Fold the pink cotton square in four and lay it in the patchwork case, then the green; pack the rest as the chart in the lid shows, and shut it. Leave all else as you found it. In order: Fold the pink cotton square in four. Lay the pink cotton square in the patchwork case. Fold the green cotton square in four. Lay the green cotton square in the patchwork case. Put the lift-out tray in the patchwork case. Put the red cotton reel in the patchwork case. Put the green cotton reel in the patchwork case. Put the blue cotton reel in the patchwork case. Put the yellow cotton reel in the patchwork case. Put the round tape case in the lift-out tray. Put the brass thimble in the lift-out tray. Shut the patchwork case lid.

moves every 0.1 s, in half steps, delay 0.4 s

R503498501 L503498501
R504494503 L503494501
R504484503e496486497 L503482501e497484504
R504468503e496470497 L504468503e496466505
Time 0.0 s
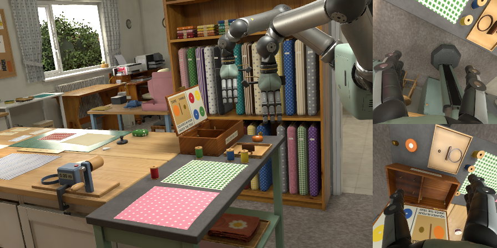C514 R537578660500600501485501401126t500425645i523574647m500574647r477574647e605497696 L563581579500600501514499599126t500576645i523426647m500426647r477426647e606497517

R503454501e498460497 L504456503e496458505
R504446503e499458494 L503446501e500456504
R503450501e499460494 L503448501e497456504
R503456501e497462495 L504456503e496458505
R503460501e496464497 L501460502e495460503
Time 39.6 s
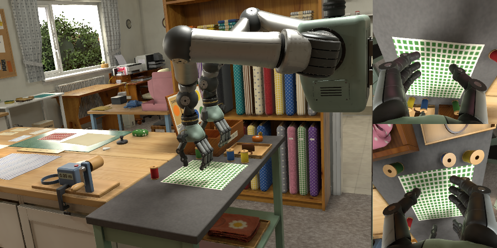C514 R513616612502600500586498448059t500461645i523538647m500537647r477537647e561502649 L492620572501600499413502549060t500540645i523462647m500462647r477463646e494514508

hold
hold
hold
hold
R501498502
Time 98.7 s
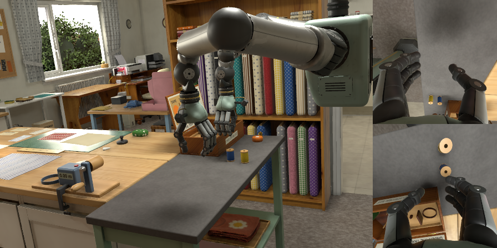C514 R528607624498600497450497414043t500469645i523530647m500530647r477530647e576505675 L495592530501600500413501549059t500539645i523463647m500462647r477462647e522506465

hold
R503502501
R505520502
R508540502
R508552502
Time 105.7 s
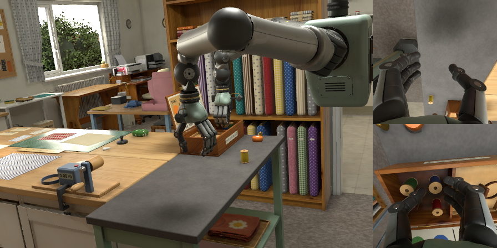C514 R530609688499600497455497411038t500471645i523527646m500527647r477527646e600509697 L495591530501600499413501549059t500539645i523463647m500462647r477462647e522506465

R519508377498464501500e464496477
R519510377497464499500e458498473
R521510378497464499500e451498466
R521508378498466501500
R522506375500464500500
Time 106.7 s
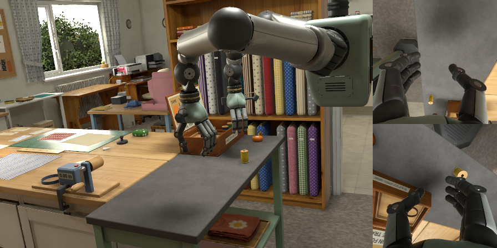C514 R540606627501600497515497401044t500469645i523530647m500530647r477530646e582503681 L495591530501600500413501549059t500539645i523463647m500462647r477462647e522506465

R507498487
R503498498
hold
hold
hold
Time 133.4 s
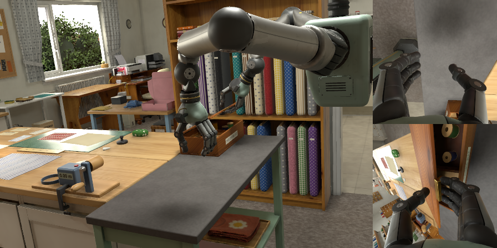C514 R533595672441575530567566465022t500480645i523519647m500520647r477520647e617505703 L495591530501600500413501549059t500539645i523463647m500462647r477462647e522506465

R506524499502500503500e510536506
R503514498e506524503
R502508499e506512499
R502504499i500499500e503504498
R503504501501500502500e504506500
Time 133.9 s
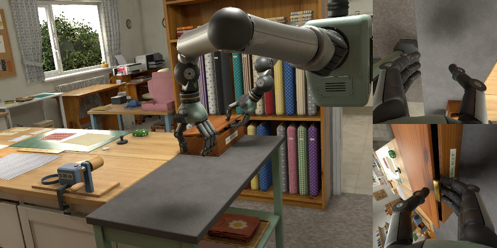C514 R536608671437571532563570467022t500479645i523519647m500520647r477520647e617519706 L495591530501600500413501549059t500539645i523463647m500462647r477462647e522506465

R502504499e502506499
R503504498r500499500e498506501
R503504498e497502499
R502504499
R502504499501500502500
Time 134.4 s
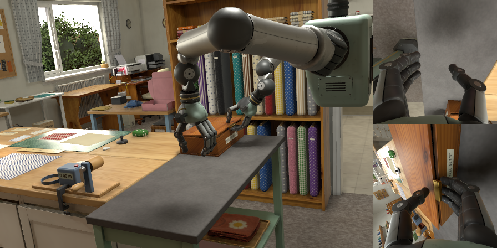C514 R536610671437570533562571468022t500479645i523519647m500520647r477520647e618522706 L495591530501600499413501549059t500539645i523463647m500462647r477462647e522506465

R504504500
R504504500r500499499
R503504498t500498500i500501500m500501500r500501499
R514502492r500502499
R525496488r500502500
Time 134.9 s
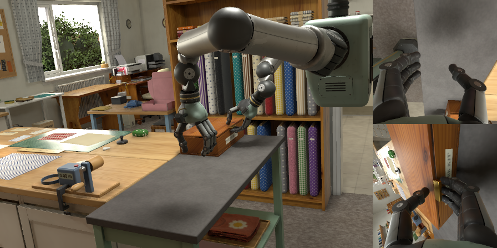C514 R536612671436570533562572468022t500479645i523519647m500520647r477519647e618523706 L495591530501600499413501549059t500539645i523463647m500462647r477462647e522506465

R536484482498500497500t500496500i500505500m500504500r500505501
R540468478494498490500t500493500i500508500m500507500r500507501
R527438483486498476500t500490500i500510500m500510500r500510500
R514412492480500461500t500490500i500509500m500510500r500509500
R511398499478502453500
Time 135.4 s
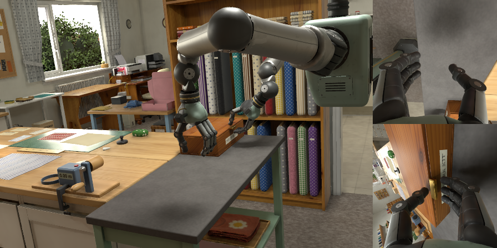C514 R541612668437570532563571467026t500477645i523521647m500521647r477521646e618523706 L495591530501600499413501549059t500539645i523463647m500462647r477462647e522506465

R511394499476502454500m500503500e511406478
R509414495480500463500e506412474
R505440497485500474500e497434474
R503466498491500484500e495462482
Re495484491
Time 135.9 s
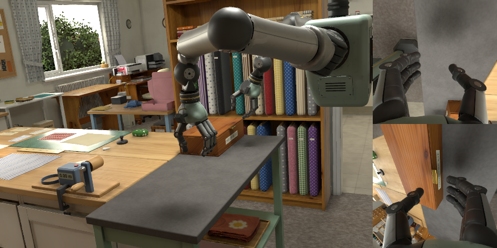C514 R547590665464592518581540458049t500466645i523532647m500533647r477532647e620502703 L495591530501600499413501549059t500539645i523463647m500462647r477462647e522506466

hold
hold
R503498501
hold
hold
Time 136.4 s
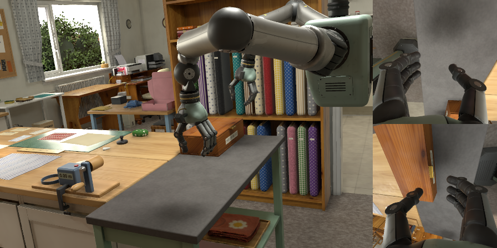C514 R547582665476596511586526456050t500465645i523533647m500533647r477532647e621493700 L495591530501600499413501549059t500539645i523463647m500462647r477462647e522506466

hold
hold
hold
hold
hold
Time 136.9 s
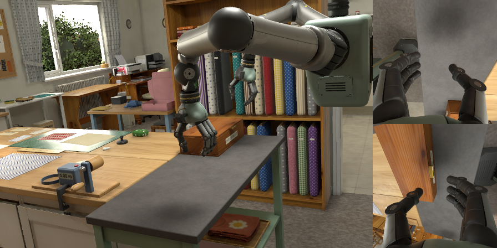C514 R547582665476596511586526456050t500465645i523533647m500533647r477532647e621493700 L495591530501600500413501549059t500539645i523463647m500462647r477462647e522506465

hold
hold
hold
hold
hold
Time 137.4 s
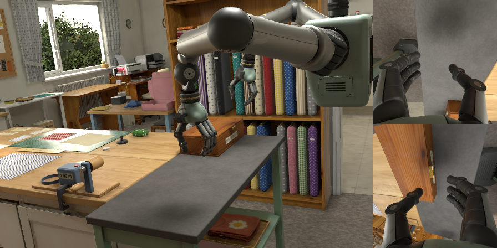C514 R547582665476596511586526456050t500465645i523533647m500533647r477532647e621493700 L495591530501600499413501549059t500539645i523463647m500462647r477462647e522506465

done
